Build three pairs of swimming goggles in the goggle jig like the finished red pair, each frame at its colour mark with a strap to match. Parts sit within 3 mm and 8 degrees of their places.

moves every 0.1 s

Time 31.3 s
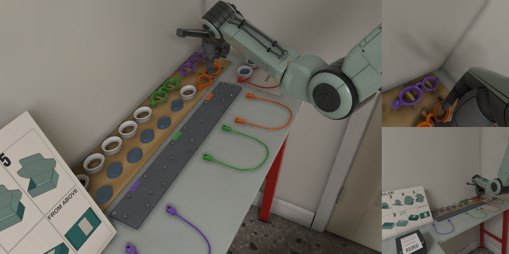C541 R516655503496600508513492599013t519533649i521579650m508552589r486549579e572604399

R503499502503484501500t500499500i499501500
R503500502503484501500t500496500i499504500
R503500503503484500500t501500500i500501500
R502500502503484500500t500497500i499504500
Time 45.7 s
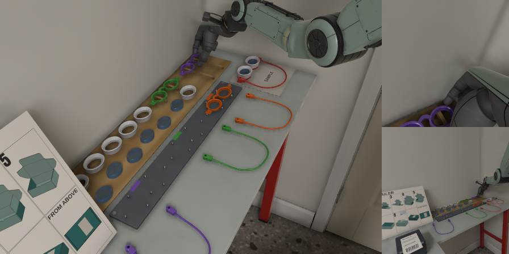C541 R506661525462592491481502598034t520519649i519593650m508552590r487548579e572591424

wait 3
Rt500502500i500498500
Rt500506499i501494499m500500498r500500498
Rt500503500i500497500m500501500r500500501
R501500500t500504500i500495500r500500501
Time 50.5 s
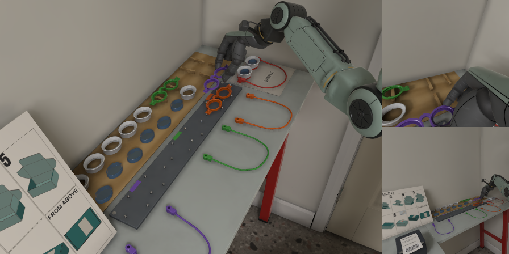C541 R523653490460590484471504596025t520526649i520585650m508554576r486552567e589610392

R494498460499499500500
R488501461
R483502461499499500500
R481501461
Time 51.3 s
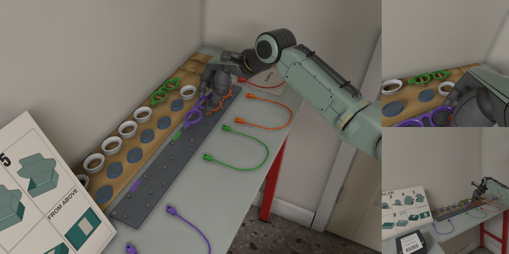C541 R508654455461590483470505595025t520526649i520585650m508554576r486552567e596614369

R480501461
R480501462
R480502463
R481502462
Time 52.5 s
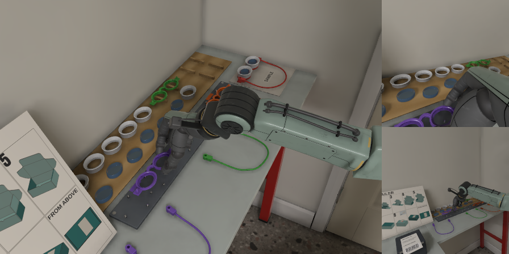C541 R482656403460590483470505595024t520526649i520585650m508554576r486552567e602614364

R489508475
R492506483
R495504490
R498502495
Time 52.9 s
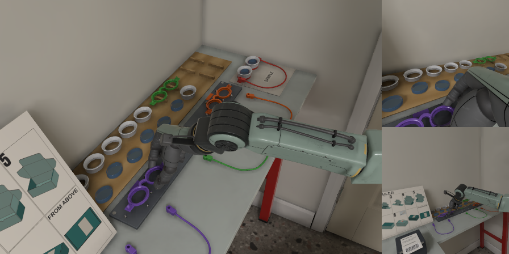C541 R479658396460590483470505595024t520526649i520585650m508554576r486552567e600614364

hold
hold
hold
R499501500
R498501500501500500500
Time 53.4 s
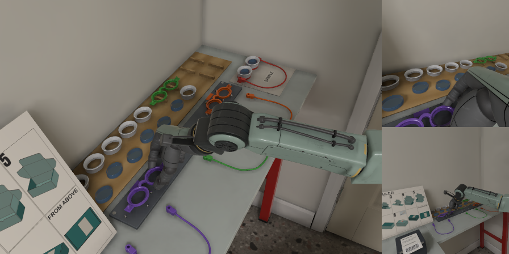C541 R479659396460590482470505595024t520526649i520585650m508554576r486552567e600614364

R498502500503499500500
R498504500504499500500
R499504500
R499503500
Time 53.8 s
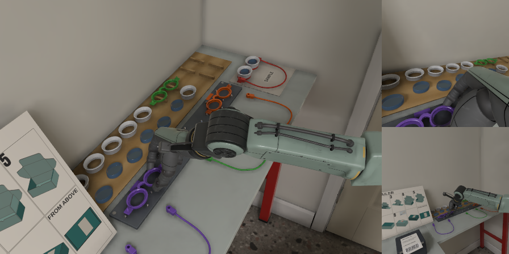C541 R478660396461591486469502595024t520526649i520585650m508554576r486552567e600614364

R500503500
R500503500
hold
R500500500
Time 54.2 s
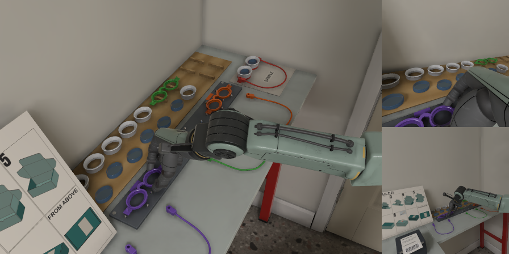C541 R478661396460591486469502595024t520526649i520585650m508554576r486552567e600614364

hold
hold
Rt499509498i501491499
hold
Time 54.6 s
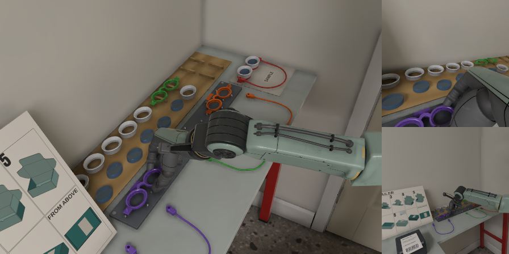C541 R478661396461591486469502595024t520526649i520585650m508554576r486552567e600614364

hold
R501499499502500500500
R501499499503500499500
hold
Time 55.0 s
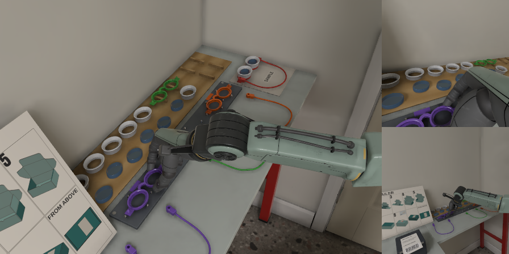C541 R479660396461591488469500595024t519526648i519586650m508554576r486552567e600614364

R500500500
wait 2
Rt500505499i501495499
Rt500499500i500499500
Ri500501500
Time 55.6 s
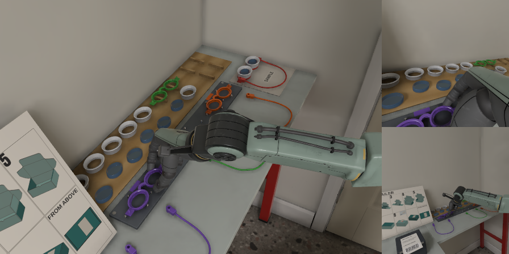C541 R479660396461591488469499595025t519525648i520586650m508554576r486552567e600614364

hold
Rt500499500i500501500
Ri500501500
Rt500495500i500505500m500500501r500500501
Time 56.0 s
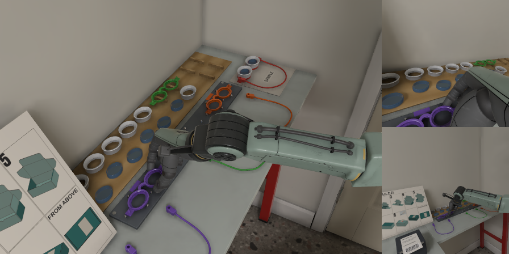C541 R479660396461591488469499595028t519524648i519588650m508554576r486552567e600614364

Rt500493500i500506500m500499506r500498505
Rt500493500i500504500m500498509r500499506
Rt500495500m500498509r500499506
Rt500497500m500500507r500499506
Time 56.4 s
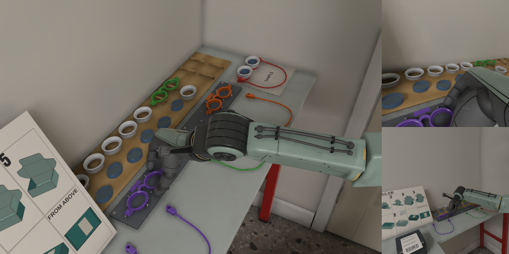C541 R479660396461591488469499595036t520517648i519593650m508551585r487551574e600614364

Rm500501505r500498505
Rr500498505
Rt500500501
Rm500500501
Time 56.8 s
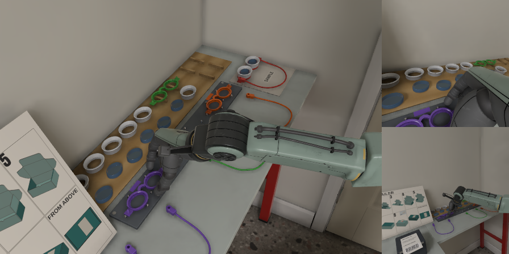C541 R479660396461591488469499595037t520516649i519593650m508553589r487548580e600614364

R500495501t499502501
R500487501t499502500
R500481507t500503500
R501481517t500502499
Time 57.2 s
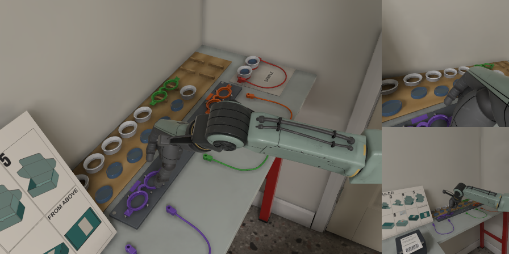C541 R479654399461591488469499595035t519519649i519593650m508552589r487548580e599614365

R502486528500501500500
R503493537500502499500
R503499542500502499500
R503501543500502500500
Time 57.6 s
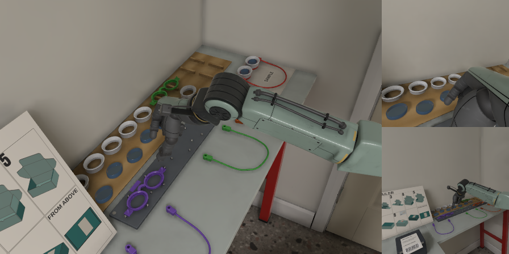C541 R480652415462592488471500596034t519520648i519593650m508552589r487548580e596614365

R504501543500502500500
R506500543500502500500
R505499543500502500500
R505499544501503499500
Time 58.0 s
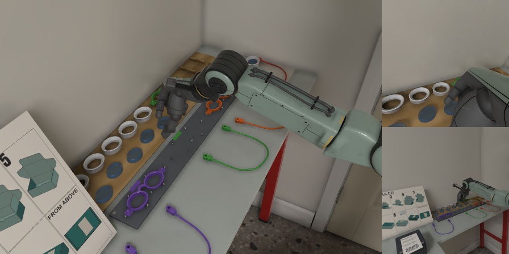C541 R482652432461592488473501596034t519520648i519593650m508552589r487548580e591614369

R504500544501503499500
R504501543
R505500543500502500500
R506499544500503500500
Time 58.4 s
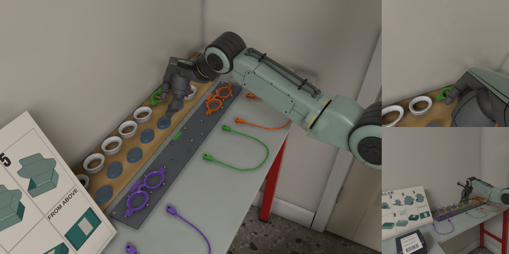C541 R484652454462592489477502597034t519520648i519593650m508552589r487548580e584613376

R506499544
R505500543501502499500
R504501542500503499500
R504501542
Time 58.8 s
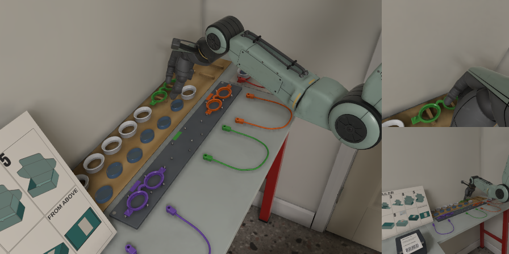C541 R486652474462592489479503598034t519519648i519593650m508552589r487548580e578610386

R503503539
R501507532501501500500
R500509522
R500507514
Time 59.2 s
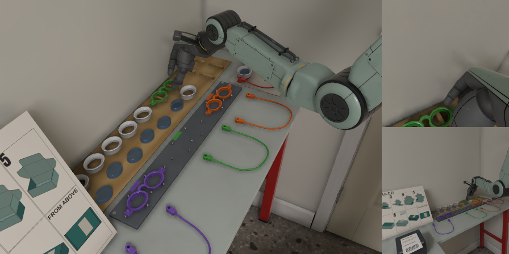C541 R487655487462592490480503598034t519520648i519593650m508552589r487548580e574606395

R499504507
R500502502
hold
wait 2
R499500500
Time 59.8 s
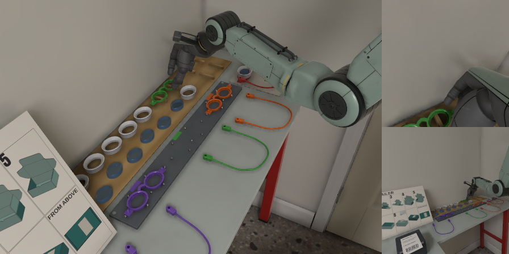C541 R487656488462592490480502598034t519520648i519593650m508552589r487548580e573606396

R499501500
R498503500500501500500
R498504500
R498504500
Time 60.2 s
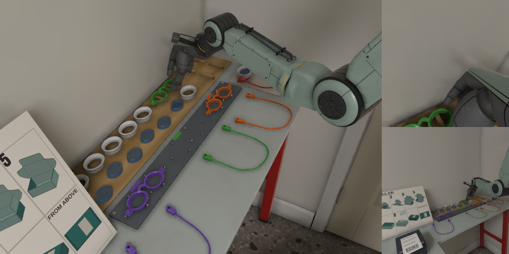C541 R486657488462592491481502598034t519520648i519593650m508552589r487548580e573606397

R498505500
R499505500
R500505500
R500505500
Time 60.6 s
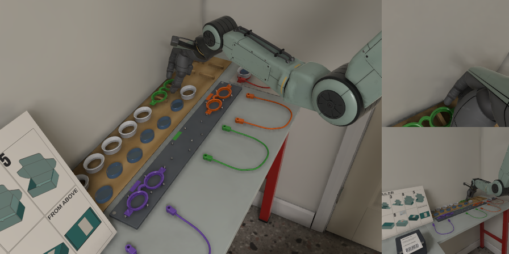C541 R486659488462592491481502598034t519520648i519593650m508552589r487548580e572605397

R500504500
R500503500
R500502500
R500501500
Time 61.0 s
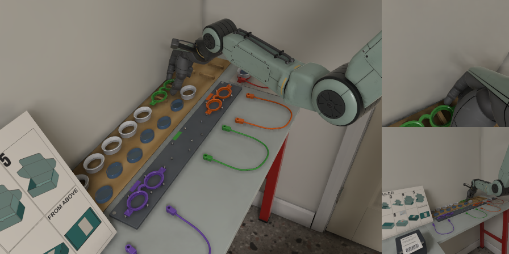C541 R486661488462592491481502598034t519520648i519593650m508552589r487548580e572605397

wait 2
Ri500498500
R500500501t501505500i501494499m500500499r500500498
Rt500501500i500498500m499500500r500501500
Rt500504500i500496500r500500501
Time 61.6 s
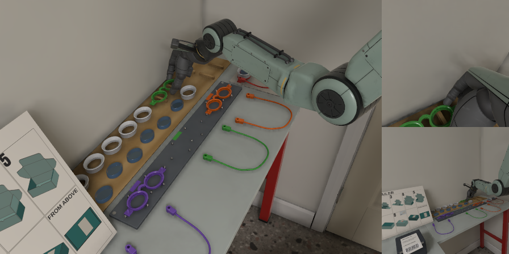C541 R486661488462592491481502598030t519522648i520590650m508552589r487549580e572605397

Rt500504500i500496500m500500501r500500501
Rt500504500i500495500
Rt500499500i500499500
Rt500503499i500496499m500500499r500500499
Rt501507499i501492499m500500496r500500496
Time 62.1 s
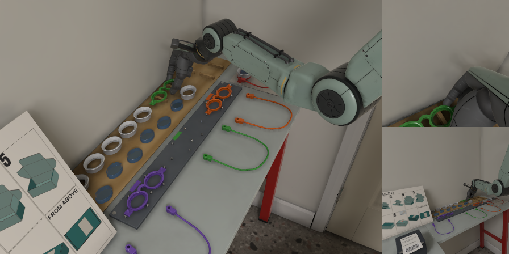C541 R486661488462592491481502598028t519523649i520587650m508552589r487549580e572605397

Rt501510498i501490498
Rm500500496r500500496
Rt500511499i501491499m500500496r500500497
Rm500500496r500500497
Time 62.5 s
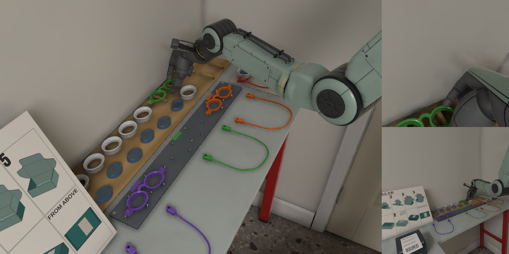C541 R485661488462592491481502598025t520525648i520585650m508552583r487549574e572605397

Rm500500496r500500497
Ri501491498m500500496r500501497
R500500500
R500498500m500500497r500501497
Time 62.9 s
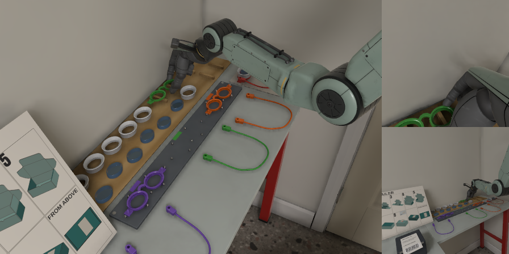C541 R486661488462592491481502598024t520525649i520585650m508552579r487550571e572605397

R500495500
R500493500m500501497r500501497
R501493499
R502492499
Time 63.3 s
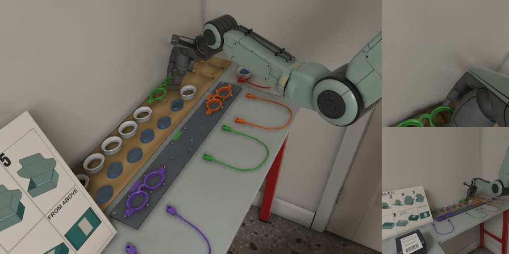C541 R486658488462592491481502598025t520525649i520585650m508553576r487551568e572605397

R502491499r500501499
R502491498
R502493498
R502496497
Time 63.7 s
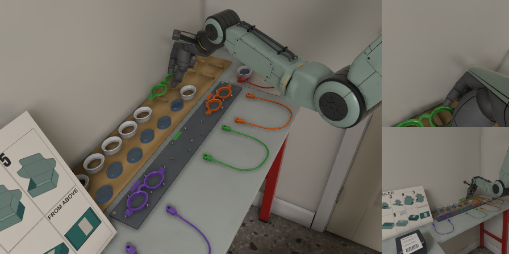C541 R487654487462592491481502598025t520525649i520585650m508553576r487551567e573606396

R502498498
hold
hold
hold
R503499493500498500500
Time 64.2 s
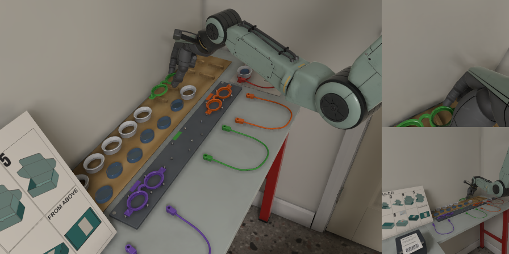C541 R487654487462592491481502598025t520525649i520585650m508553576r487551567e574606395

R507498485501497500500
R511497476501495501500
R513497468501494501500
R513499465501495501500
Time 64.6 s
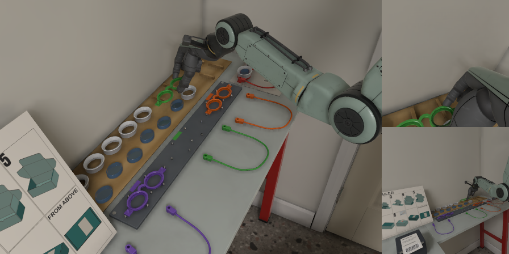C541 R492653477462592490475500597025t520525649i520585650m508553576r487551567e580610387

R510500465500497501500
R509501465
R509502465
R509502464
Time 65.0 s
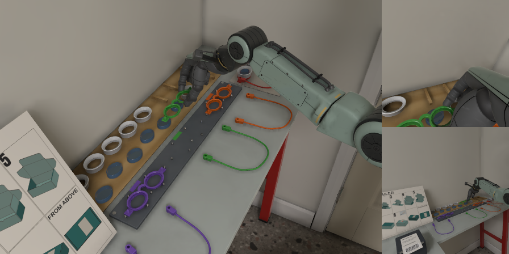C541 R496653461462592490472499596025t520525649i520585650m508553576r487551567e589613375

R509501463
R508503464
R506505467
R505507473
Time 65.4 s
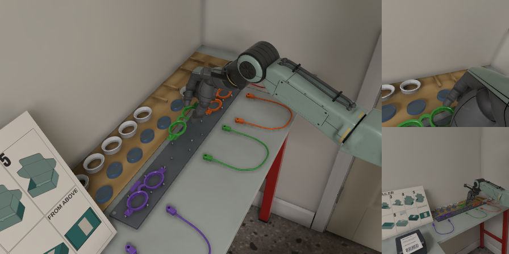C541 R499654447462592490473499596025t520525649i520585650m508553576r487551567e598614365

R505510479
R504509486
R502507492
R501504496
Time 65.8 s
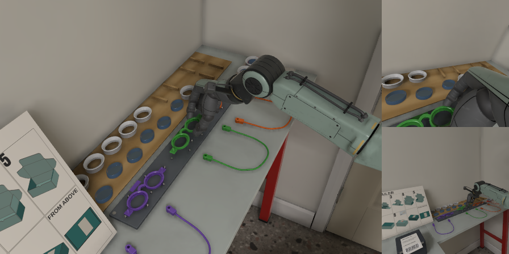C541 R501658439461592489472500596025t520525649i520585650m508553576r487551567e603614361

hold
hold
hold
R500501500500499501500
R500502500501499502500
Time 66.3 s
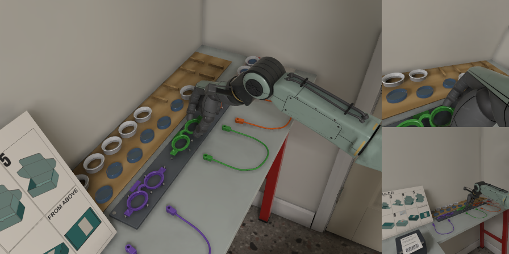C541 R501658438461591489472500596025t520525649i520585650m508553576r487551567e603614361

R501503500
R501504500501499502500
R500504500
R500503499
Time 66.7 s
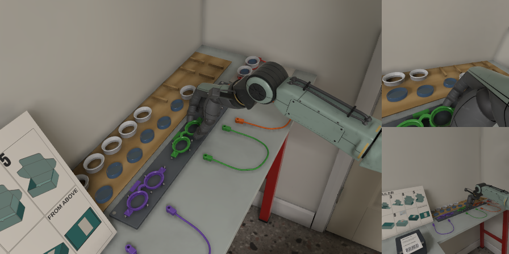C541 R501660438459591490470498596025t520525649i520585650m508553576r487551567e604614360

R500502499
hold
R500500500
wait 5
Rt500506499i501494499
Rt500501500i500499500
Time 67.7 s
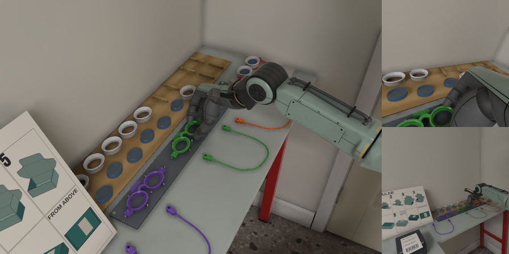C541 R501660438459591490471498596025t520526649i520585650m508553576r487551567e604614360

R500500499t500499500i500501500
hold
Rt500499500i500501500
Rt500499500
Rt500496500i500503500
